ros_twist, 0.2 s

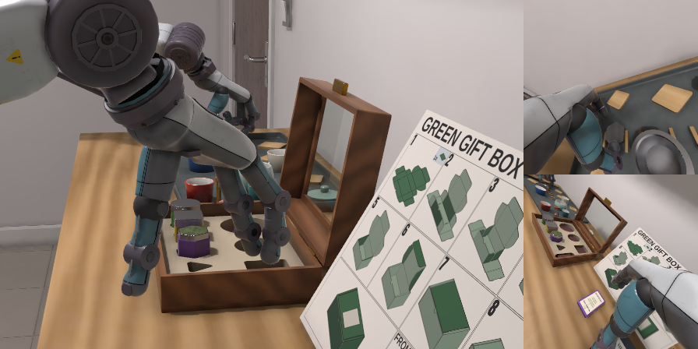R 647 -565 165, 0 0 -100, 85 53 0, 119, tips 21 -14 152, 30 130 154, 6 130 155. L 832 571 35, 0 0 -100, -88 -47 0, 33, tips 23 -21 138, 24 -95 139, 8 -55 93. Base. Camera 582 -1235 423, 17 95 -26, 98 -17 1

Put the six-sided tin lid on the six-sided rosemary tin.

right_twist: {linear: {x: 0.000, y: 0.000, z: 0.000}, angular: {x: 0.00, y: 0.00, z: 0.00}}
right_gripper: {position: 0.119}
right_thumb: {thumb_x: 0.000, thumb_y: 0.000, thumb_z: 0.000}
right_index: {index_x: 0.000, index_y: 0.000, index_z: 0.000}
right_middle: {middle_x: 0.000, middle_y: 0.000, middle_z: 0.000}
left_twist: {linear: {x: -0.003, y: 0.004, z: -0.017}, angular: {x: 0.00, y: 0.00, z: 0.00}}
left_gripper: {position: 0.033}
left_thumb: {thumb_x: 0.000, thumb_y: 0.000, thumb_z: 0.000}
left_index: {index_x: 0.000, index_y: 0.000, index_z: 0.000}
left_middle: {middle_x: 0.000, middle_y: 0.000, middle_z: 0.000}
cmd_vel: {linear: {x: 0.000, y: 0.000}, angular: {z: 0.00}}
